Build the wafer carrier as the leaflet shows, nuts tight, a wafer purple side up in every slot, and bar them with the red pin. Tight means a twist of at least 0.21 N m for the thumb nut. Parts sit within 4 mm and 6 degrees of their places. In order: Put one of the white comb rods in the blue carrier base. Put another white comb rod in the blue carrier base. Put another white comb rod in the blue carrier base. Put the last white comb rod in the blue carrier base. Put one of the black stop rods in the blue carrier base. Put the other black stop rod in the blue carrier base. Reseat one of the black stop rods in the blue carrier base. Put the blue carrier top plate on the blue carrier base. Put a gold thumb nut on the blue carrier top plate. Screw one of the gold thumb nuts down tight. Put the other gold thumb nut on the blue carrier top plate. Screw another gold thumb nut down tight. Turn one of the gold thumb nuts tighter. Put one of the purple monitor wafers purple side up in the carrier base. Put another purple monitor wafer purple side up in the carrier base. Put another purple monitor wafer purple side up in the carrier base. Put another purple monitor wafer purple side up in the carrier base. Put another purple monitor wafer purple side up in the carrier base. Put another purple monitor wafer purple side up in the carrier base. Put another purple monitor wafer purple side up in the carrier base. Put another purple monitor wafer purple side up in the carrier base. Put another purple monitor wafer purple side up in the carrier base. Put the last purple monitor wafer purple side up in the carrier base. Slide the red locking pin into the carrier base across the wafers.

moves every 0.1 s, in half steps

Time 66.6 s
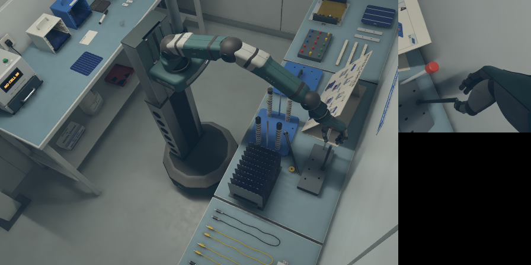C558 R587821419494595469598501482027t514525624i524568625m506568625e491738482

R501516496
R499510499
hold
R500500500
hold
hold
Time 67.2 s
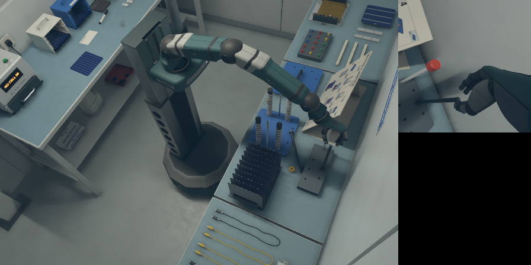C558 R587823419494595469598500482027t514525624i524568625m506568625e492740481

R501512501
R501526501
R501550501
R500568500
R500580500
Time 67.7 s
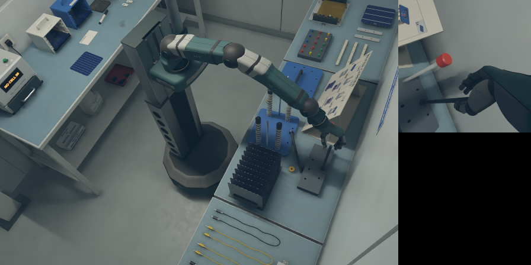C558 R587834419494595469598500482027t514525624i524568625m506568625e493745480

R500584500
R500580500
R500572497
R498548490500502500500
R496524483
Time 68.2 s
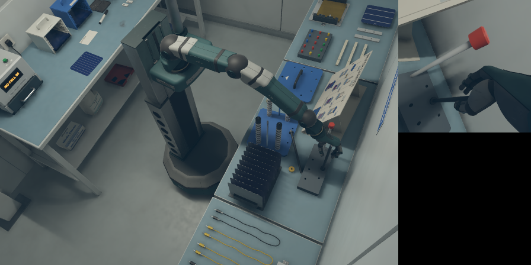C558 R587851417494595469598501482027t514525624i524568625m506568625e495759479

R496506486
hold
hold
Rt501504500i500496500m500495500
R500500500
Rt500504500i500496500m500495500
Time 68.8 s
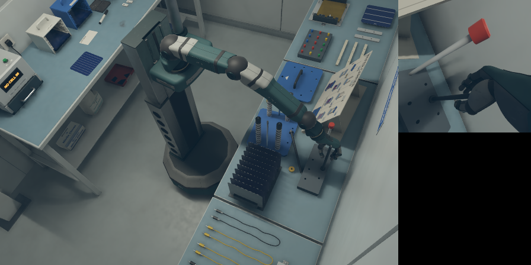C558 R586852416494595469598501481022t515528624i524565625m506564625e495761478

Rt500503500i500496500m500495500
Rt500503500i500496500m500495500
Rt500503500i500496500m500495500
Rt500503500i500496500m500495500
Rt500504500i500496500m500495500
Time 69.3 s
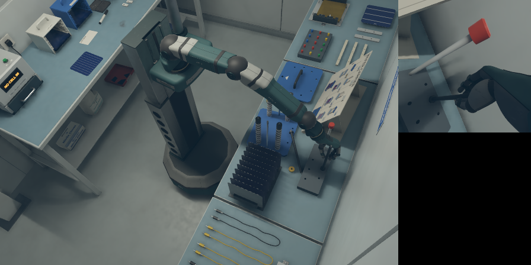C558 R586852416494595469598500481011t515532624i524559625m506557625e495761478

Rt500504500i500496500m500495500
Rt500498500i500495500m500495500
Ri500495500m500500499
Ri500495500m500501499
Rt500506499i499500500m500498499
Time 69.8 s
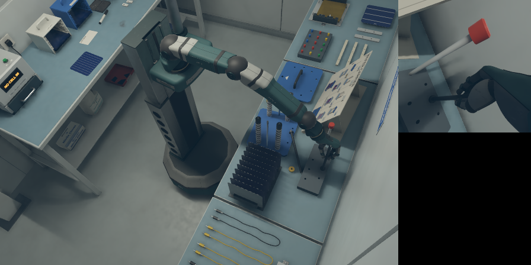C558 R586852416494595469598500481007t515531624i524553626m506554625e495761478

Rt501511498i499500499m500495499
Rt501508499i499501499m500496499
Ri499498499
Rt500506499i499496499m500495498
Rt500507498
hold
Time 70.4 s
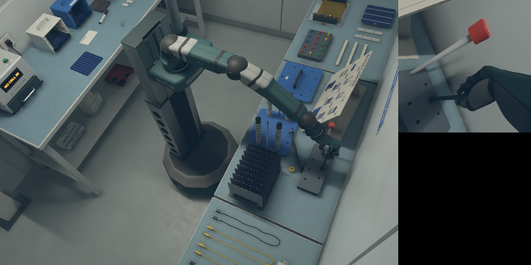C558 R586852416494595469598500481004t516534625i524554626m507553626e495761478

R500496500i499497499
R500486500
R500468500
R499450501
R492450509
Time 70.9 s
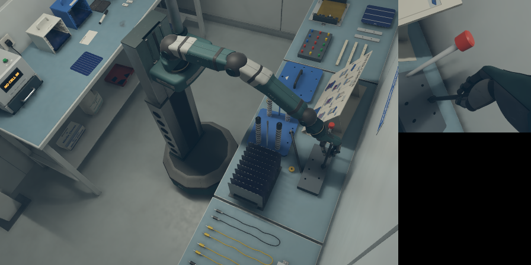C558 R586844416494595469598500481004t516534625i523554626m507553626e495756478

R479464524
R462480543501498501500
R443490562501496501500
R431496575500496500500t500508498m499494497
R424500583500494500500t500509497
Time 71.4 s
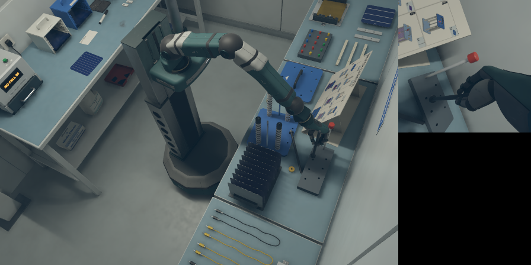C558 R574841431495595469599500484004t516534625i523554626m507552626e491735483

R424500585501494501500t500510496i499496498m499493496
R424500585501494501500
R426500581501494501500t500510497
R430502577501494501500m499494497
R444506563501494501500
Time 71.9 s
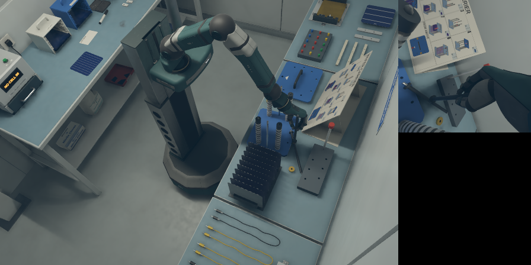C558 R555841452497595468599500489004t516534624i523554625m506552625e485718491

R460514545
R478526528t500508498i500497499m500495498
R491542513501498501500t499507498i500498499m500496498
R497544503
R501534499
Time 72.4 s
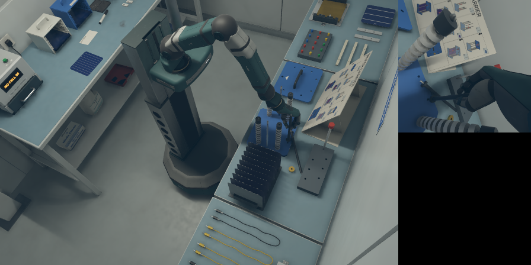C558 R551849457497595469600500491004t515534624i524554625m506552626e486720492

R500520500
hold
R500500500500500500500
hold
Rm499494497
R500500500
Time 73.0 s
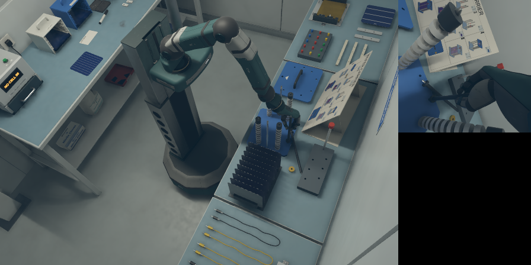C558 R551851457497595469600501491004t515534624i524554625m506552625e487721491

Rt500508498
hold
hold
R497500500
R497502500i499497499
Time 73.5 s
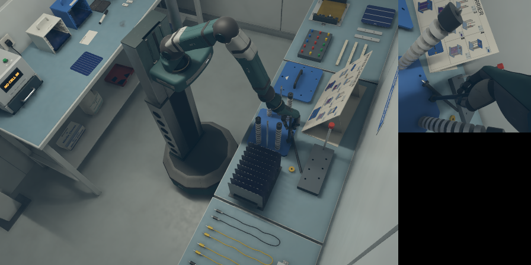C558 R551851457497595469600501491003t515535624i524555625m506552625e487721491

R497502500
R497504500
R499506501
R500508500
R501508499
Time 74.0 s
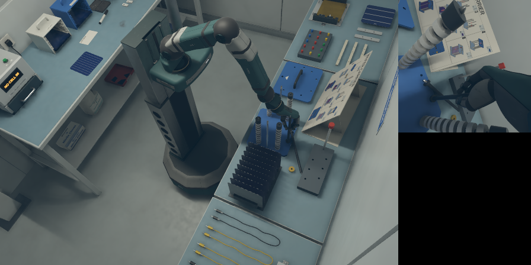C558 R551852457497595469600501491003t515535624i524555625m506552625e488722491

R501510499
R503510500
R503510500
R500510500
R500510500
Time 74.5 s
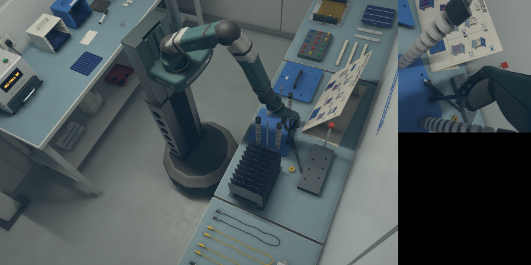C558 R551855457497595469600501491003t515535624i524555625m506552625e489724490

hold
R500502500t499508497
hold
Rm500494496
hold
Rt499504499i500498500m500497499
Rt500501500i500501500m500500501
Rt500498500i500502500m500502500
Rt500496500i500505500m500504500
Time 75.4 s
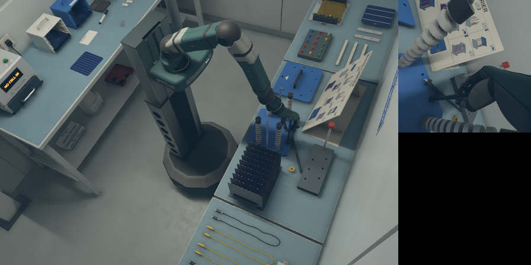C558 R551855457497595469600500491006t515534624i524556625m506553626e489725490

Rt500490500i500511500m499514500
Ri500511500m500517500
Rt500496500i500507500m500511500
Rm501503500
R500494506
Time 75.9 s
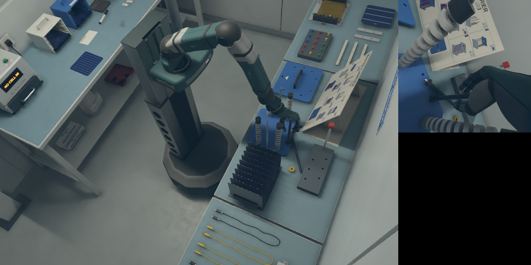C558 R551856457497595469600501491027t515525624i524567625m506568625e489725490

R501484514500498500500t500501500
R501462517500496500500
R501432511
R502406504
R500394500
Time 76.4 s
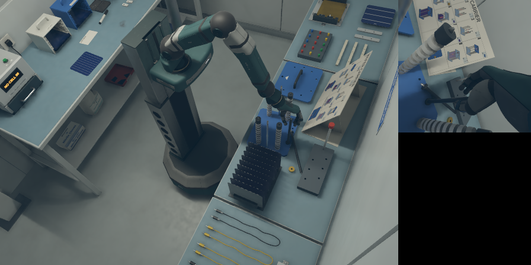C558 R551843459497595468600500493026t515526624i524567625m506567625e484715495

R500400500
R500420500501502501500
R498446496509510502500
R496468489519522503500
R496482483530538502500
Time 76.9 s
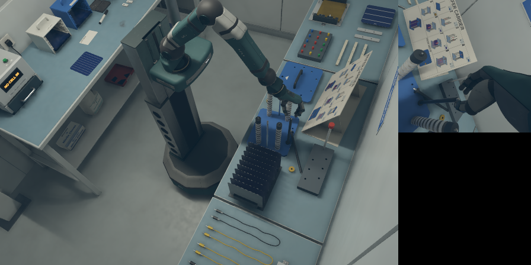C558 R551824459494597475599502486026t515526624i524567625m506567625e475704499

R494488479537550503500
R490492478541558505500
R490494478541562505500
R489496477540564506500
R487496478537564506500
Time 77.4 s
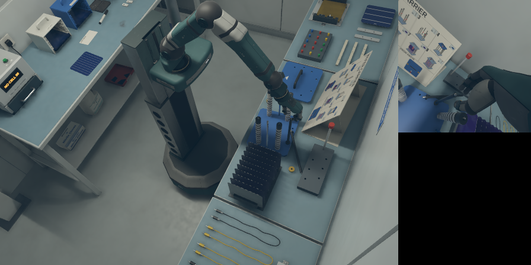C558 R549822456489598515579518442026t515526624i524567625m506567625e474706495

R486496477535566509500
R487496478532566509500
R487498478530568511500
R485500478528568511500
R485498481526568513500
